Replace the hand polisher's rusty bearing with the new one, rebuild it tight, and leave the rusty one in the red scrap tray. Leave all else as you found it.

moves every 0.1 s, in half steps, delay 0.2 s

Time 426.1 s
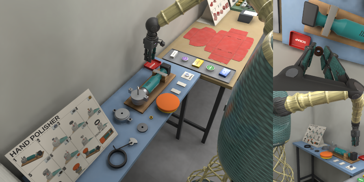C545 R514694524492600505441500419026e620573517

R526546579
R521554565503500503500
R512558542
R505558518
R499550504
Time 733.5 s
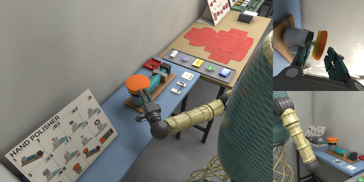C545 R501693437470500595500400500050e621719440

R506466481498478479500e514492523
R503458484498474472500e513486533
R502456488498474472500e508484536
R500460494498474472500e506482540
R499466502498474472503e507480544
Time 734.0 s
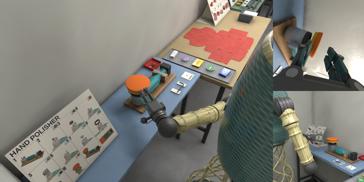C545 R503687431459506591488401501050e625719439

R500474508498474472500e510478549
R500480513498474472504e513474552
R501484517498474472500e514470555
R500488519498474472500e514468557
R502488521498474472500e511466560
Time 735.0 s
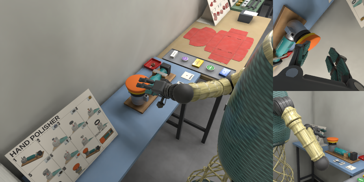C545 R504675437432541561440422485060e630704467

R500486519496474472500e490408598
R502486521496474472503e491388608
R502488521496474472500e493380603
R500488521496474472500e496396579
R498490520496474472500e498424552
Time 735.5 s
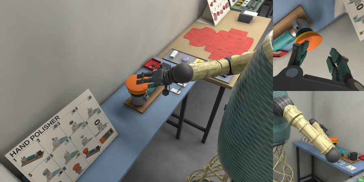C545 R504671442432559543427439470068e628683488

R497494518496472472504e497430543
R495498515498472472500e494436538
R493498515500472473500e494448527
R492500512500470475500e490462520
R491502510500470475504e486466517
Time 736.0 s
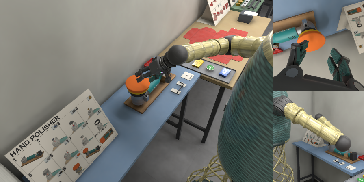C545 R504669447440575528423456454071e627661504

R491506510500470475500e481472513
R490504512500470475500e480474510
R490506512500472475500
R490506512501472475504
R491508510501470475500
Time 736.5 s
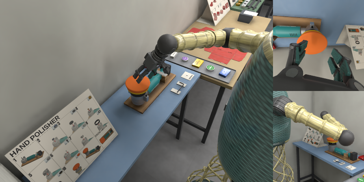C545 R502670451456589512432475431076e623653508

R491506510500470475500e467484504
R491504510500472475500e464488501
R490506512501472475503e462472507
R490506512501470475500e462466509
R491508510501470475500e460462508
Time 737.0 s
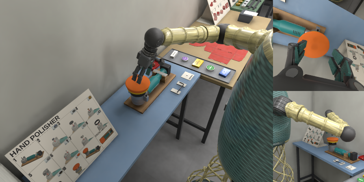C545 R499672454475597502449489414079e614648509

R493508508501472475500e460456508
R495510511501472477500e463446510
R493516510500468485500e475462507
R490522512500466494505e489488501
R491526510501464498500e496502499
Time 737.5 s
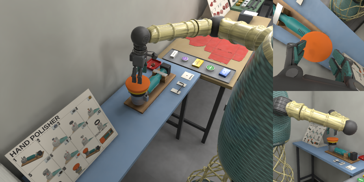C545 R497675457497600500474499404082e604636512

R491528508500464500500e499504497
R492524506500472500497e501506498
R494516505502480501500
R497510501
R500502500499496502500
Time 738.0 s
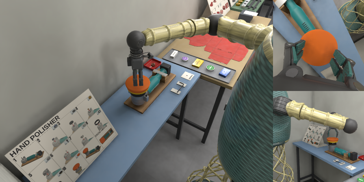C545 R495681459501600499505499400087e602635511

hold
R501500498500500500500
hold
hold
R498506499
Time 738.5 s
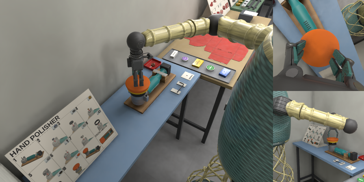C545 R495683460500600500510500400085e603635511

R499514497
R501518498
R501514498
R501508498
R501506498500504500500
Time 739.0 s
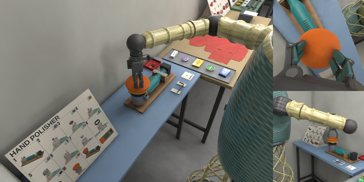C545 R494685459500600500510500400085e602636511

R501506498500518500500e501512498
R501506498500536500500e501516496
R501506498500558500500e502518494
R501506498500576500500e502518494
R499506497500584500500e500520494
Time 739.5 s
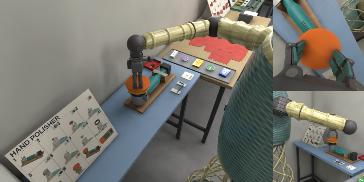C545 R494686459500600500496500400085e603638511

R499506497500584500500e500522494
R500506500500584500500e502522492
R500508500500584500500e502522492
R500508500500584500500e502522492
R500508500500586500500e502522492
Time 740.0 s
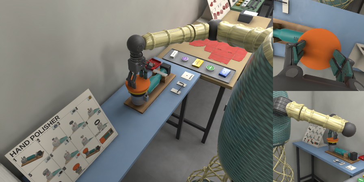C545 R494686459500600500436500423085e603642509

R500508500500586500500e502496501
R500508500500584500500e501486504
R500506500500584500500e500502500
R500506500500584500500e502518494
R500508500500584500500e501508496
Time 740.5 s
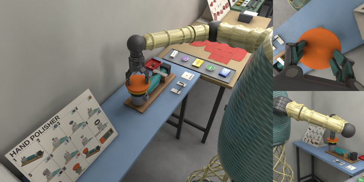C545 R494686459500600500400500499085e603643509

R500508500500586500500e501488504
R500506500500586500500e501494503
R502506501500584500500e503512497
R502506501500584500500e502520492
R500506500500584500500e500502500
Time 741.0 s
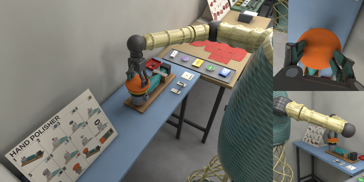C545 R494686459500600500429500570085e603644509

R500506500500584500500e501486504
R500508500500586500500e502498501
R500506500500586500500e502514494
R500506500500584500500e501514496
R500508500500584500500e501490504
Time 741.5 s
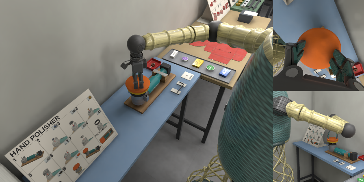C545 R494686459500600500499500600085e603644509

R500508500500586500500
R500508500500586500500
R500506500500584500500
R500508500500584500500e502498501
R499508502500584500500e501492503
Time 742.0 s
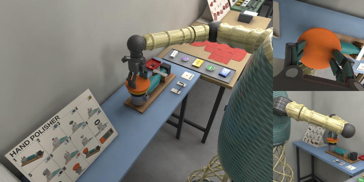C545 R494686459500600500565500576085e603644509

R499506502500584500500e503504499
R499506502500586500500e502516494
R499506502500586500500e502518494
R500506500500582500500e501492503
R500506500500566500500e500484506
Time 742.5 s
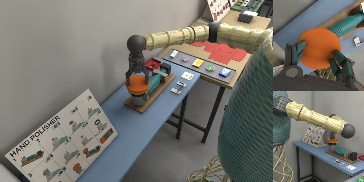C545 R494686459500600500600500501085e603645508

R500506500500548500500
R500506500500526500500
R500506500500510500500
hold
hold
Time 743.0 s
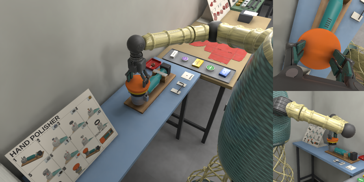C545 R494686459500600500587500450085e603644509

R500502500
R500496500500496500500
R500492500500480500500
R501490498500458500500
R501492498500430500500e499484504
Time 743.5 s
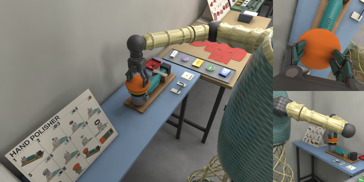C545 R494686459500600500587500451085e603644509

R501498498500408500500e499484504
R500500500500400500500e500480506
R500500500500400500500e500480508
R500500500500400500500e500480506
R498498499500398500500e498480506
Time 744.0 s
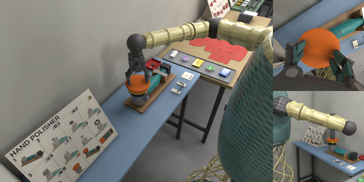C545 R494685459500600500597500525085e603639510

R499498497500398500500e498480506
R501500498498398499500e500482506
R500500500498398499500e500480506
R501500498500400500500e499482504
R499498497500400500500e499484504
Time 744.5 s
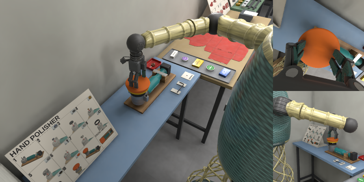C545 R494685459500600500544500590085e602634512

R499498497500398500500e499484504
R501500498500398500500e499484504
R500500500500400500500e501484504
R500500500500400500500e499484504
R500500500500398500500e499484504
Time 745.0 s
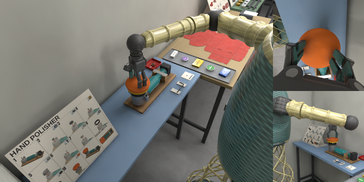C545 R494685459500600500444500583085e602629513

R498498499498398499500e499484504
R498498499498400499500e497484503
R499500497500400500500e499486502
R500500500500398500500e499486502
R500500500500398500500e499486502
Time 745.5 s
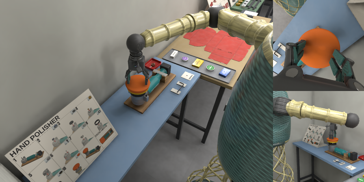C545 R494685459500600500400500503085e601625514

R501500498500400500500e499488504
R499498497500400500500e499486504
R501500498500398500500e499486502
R500498500500398500500e499486502
R500498500500402500500e499488502
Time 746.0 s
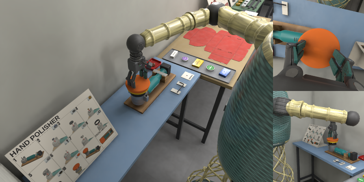C545 R494685459500600500440500420085e601621514

R501500498500420500500e499490502
R501500498500442500500e499492502
R501504498500470500500
R500508500
R500510500500500500500
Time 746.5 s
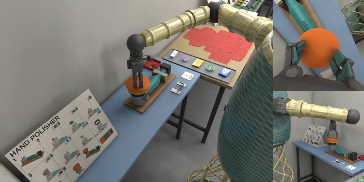C545 R494685459500600500509500400085e600618515

R500508500
R500504500
R500506500500502500500
R500506500500516500500
R500506500500536500500
R500506500500556500500e503512499
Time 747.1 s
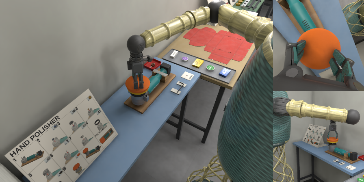C545 R494686459500600500510500400085e600618515

R500506500500572500500e503518497
R500506500500580500500e503516497
R500506500500582500500e503514499
R500506500500582500500e503514499
R500508500500580500500e503514499
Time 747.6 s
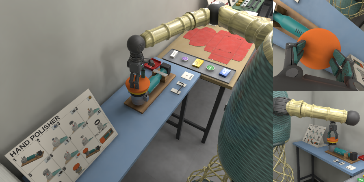C545 R494686459500600500458500409085e601621514

R500508500500580500500e503514497
R502508501500582500500e503516497
R502508501500582500500e503514497
R502508501500580500500e503516499
R500508500500580500500e501516498
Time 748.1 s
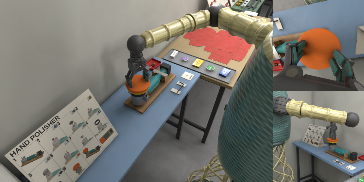C545 R494686459500600500407500462085e601624514

R500508500500582500500e501516496
R500508500500582500500e503514497
R502508501500580500500e503516497
R502508501500580500500e503518497
R502508501500582500500e503516497
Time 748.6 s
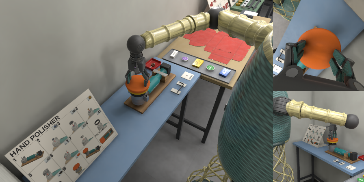C545 R494686459500600500406500535085e602627513

R500508500500582500500e503516497
R500508500500580500500e501518496
R500508500500580500500e503518497
R502508501500582500500e504518495
R502508501500582500500e504516495
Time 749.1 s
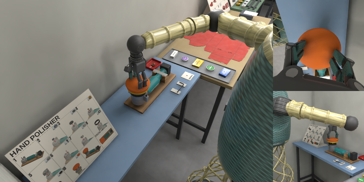C545 R494686459500600500455500589085e602630513

R500506500500580500500e501516496
R500506500500580500500e501518496
R500508500500580500500e502520494
R500508500500580500500e504518495
R502506501500582500500e504518495
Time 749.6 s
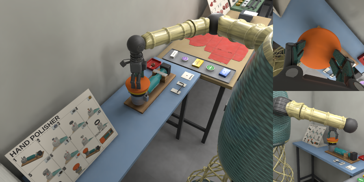C545 R494686459500600500528500596085e602634512

R502508501500582500500e502520494
R500508500500582500500e502520494
R500508500500580500500e502520494
R500508500500580500500e502520492
R500508500500582500500e502522492
